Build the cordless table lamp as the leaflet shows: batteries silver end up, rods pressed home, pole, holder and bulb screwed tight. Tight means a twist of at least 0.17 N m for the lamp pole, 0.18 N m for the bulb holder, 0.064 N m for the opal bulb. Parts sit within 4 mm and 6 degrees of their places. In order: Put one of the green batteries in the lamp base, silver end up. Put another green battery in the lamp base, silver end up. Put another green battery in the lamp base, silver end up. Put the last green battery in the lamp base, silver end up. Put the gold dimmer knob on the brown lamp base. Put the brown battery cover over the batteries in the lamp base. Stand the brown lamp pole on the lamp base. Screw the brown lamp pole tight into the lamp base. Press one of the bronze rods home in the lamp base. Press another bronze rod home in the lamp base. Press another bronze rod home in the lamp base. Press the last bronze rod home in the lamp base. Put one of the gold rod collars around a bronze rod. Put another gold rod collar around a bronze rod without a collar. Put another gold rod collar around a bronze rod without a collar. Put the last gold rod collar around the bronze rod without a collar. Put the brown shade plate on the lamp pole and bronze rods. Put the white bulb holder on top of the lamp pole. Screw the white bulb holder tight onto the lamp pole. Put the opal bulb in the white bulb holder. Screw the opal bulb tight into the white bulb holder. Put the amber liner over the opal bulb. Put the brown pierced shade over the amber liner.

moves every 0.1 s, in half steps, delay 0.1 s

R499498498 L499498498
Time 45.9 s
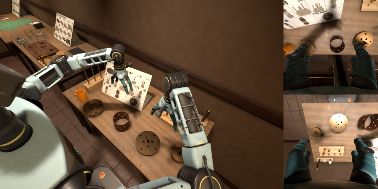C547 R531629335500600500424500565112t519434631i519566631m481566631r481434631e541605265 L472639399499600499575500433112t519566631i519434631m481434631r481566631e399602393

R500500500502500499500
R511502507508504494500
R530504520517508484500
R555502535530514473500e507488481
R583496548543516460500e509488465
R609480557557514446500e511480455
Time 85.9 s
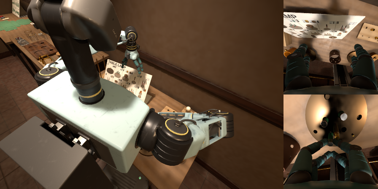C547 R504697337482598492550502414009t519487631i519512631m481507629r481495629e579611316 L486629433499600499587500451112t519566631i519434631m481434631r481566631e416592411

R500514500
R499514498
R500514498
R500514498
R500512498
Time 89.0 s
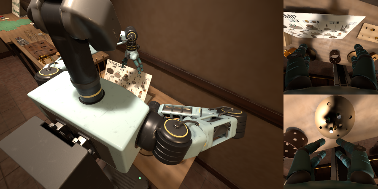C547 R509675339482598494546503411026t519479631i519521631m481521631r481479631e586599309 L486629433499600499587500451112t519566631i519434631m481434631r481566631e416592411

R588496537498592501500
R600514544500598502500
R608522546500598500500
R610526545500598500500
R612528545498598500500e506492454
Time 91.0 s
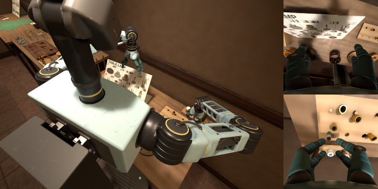C547 R598693379513598517421500561026t519479631i519521631m481521631r481479631e586603302 L487629433499600499587500451112t519566631i519434631m481434631r481566631e416592411

hold
hold
hold
hold
hold
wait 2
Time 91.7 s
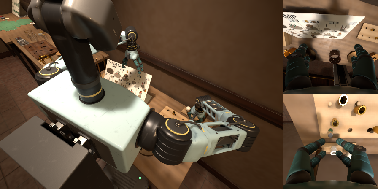C547 R599693379514598516423500564026t519479631i519521631m481521631r481479631e586604302 L487629433499600499587500451112t519566631i519434631m481434631r481566631e416592411

R497514497
R495528495
R495540495
R497540497
R497530497
R499516498
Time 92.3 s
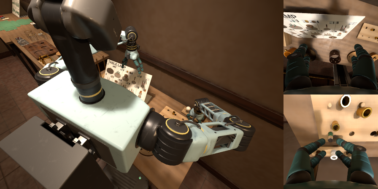C547 R599700379514598516423500564026t519479631i519521631m481521631r481479631e585607304 L487629433499600499587500451112t519566631i519434631m481434631r481566631e416592411

R499506498
hold
hold
hold
Rt500504500i500495500m500495500r500504500
hold
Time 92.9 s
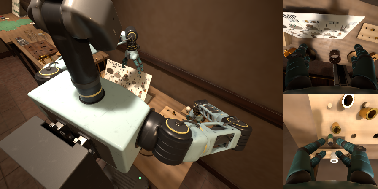C547 R599702379514598516423500564024t519480631i519520631m481520631r481480631e584608304 L486629433499600499587500451112t519566631i519434631m481434631r481566631e416592411

Rt500504500i500495500m500495500r500505500
Rt500504500i500495500m500495500r500505500
Rt500504500i500495500m500495500r500504500
Rt500504500i500495500m500495500r500505500
Rt500501500i500499500m500499500r500501500
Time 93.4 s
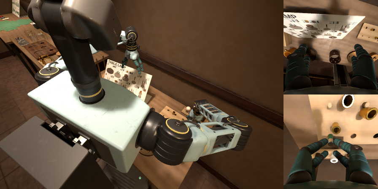C547 R599702379514598516423500564012t519486631i519514631m481512631r481487631e584608304 L486629432499600499587500451112t519566631i519434631m481434631r481566631e416592411

Rt500503498i500494497m500495498r500505498
Rt500507497i500488495m500491496r500509496
Rt500509496i500485493m500488494r500512494
R497486497i500486494r500509496
R496466499t500509497i500486494r500507497
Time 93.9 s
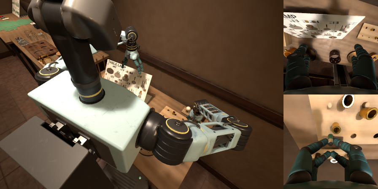C547 R599701379514598516423500564009t519487630i519512631m481506628r481493628e584607304 L487629433499600499587500451112t519566631i519434631m481434631r481566631e416592411

R496434499m500493497r500507497
R495402497500502500500
R485390488500490500500
R471400478500470502500
R451426467500442502500e517458451
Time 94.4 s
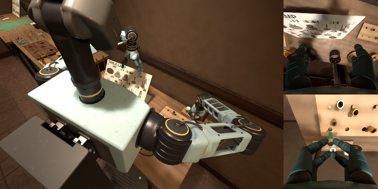C547 R596683377513598518420500559009t519487630i519512631m481506628r481494628e588600296 L486629433499600499587500451112t519566631i519434631m481434631r481566631e416592411

R434454458500414502500e511472447
R422478451498394500500e507482448
R415492445498384500500e504490453
R411498444498382500500e502492459
R410500442500380502500e501494465
